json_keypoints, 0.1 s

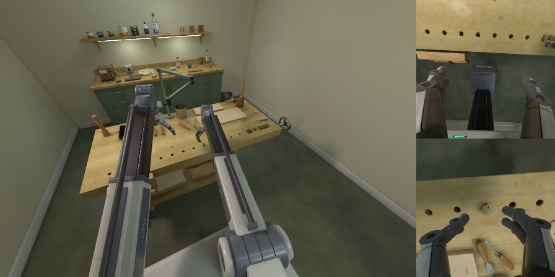R 715 -294 83, 7 5 -100, 2 100 5, 58, tips 0 -38 145, 12 37 147, -12 37 147. L 639 -11 271, 0 0 -100, 0 -100 0, 126, tips 0 75 145, 12 -74 147, -12 -74 147. Camera 38 -33 771, 67 -28 -69, -39 -92 0
{"right": {"points": [706.6, -299.8, 202.5, 714.6, -332.6, 81.0, 715.9, -255.1, 85.0], "thumb": [0.0, -37.9, 145.3], "index": [11.5, 36.9, 146.7], "middle": [-11.5, 36.8, 146.6]}, "left": {"points": [639.2, -10.9, 390.6, 638.9, -83.8, 270.6, 638.9, 62.3, 270.7], "thumb": [0.0, 75.2, 145.4], "index": [11.5, -74.1, 146.5], "middle": [-11.5, -74.1, 146.5]}}

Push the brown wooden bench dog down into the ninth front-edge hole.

{"right": {"points": [686.7, -298.9, 227.0, 694.2, -336.1, 105.2, 695.8, -249.6, 109.7], "thumb": [0.0, -44.7, 145.4], "index": [11.5, 44.1, 146.7], "middle": [-11.5, 44.0, 146.7]}, "left": {"points": [639.1, -10.8, 390.6, 639.0, -83.8, 270.6, 638.9, 62.3, 270.7]}}
